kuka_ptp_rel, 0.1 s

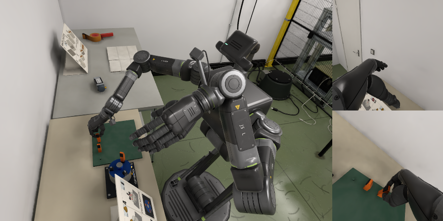R joints 85 54 -105 93 48 -52 71, 560 -314 879, 0 1 -100, 98 -20 0, 3, tips 15 34 124, 16 60 126, 7 43 69, -10 40 61, -21 39 56. L joints 103 37 -40 105 50 -107 97, 498 188 1419, 60 -48 -64, -73 -66 -20, 96, tips 15 12 123, 21 -106 124, 4 -106 125, -13 -107 122, -28 -104 102. Torso joints 325. Base. Camera 653 534 1818, -38 -63 -67, -89 46 7

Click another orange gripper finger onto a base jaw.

R: PTP_REL {A1 2.63, A2 0.25, A3 -0.38, A4 0.80, A5 4.38, A6 1.43, A7 -6.74}
R: GRIP(0.0)
L: PTP_REL {A1 0.08, A2 -0.04, A3 0.00, A4 -0.09, A5 0.01, A6 -0.02, A7 -0.04}
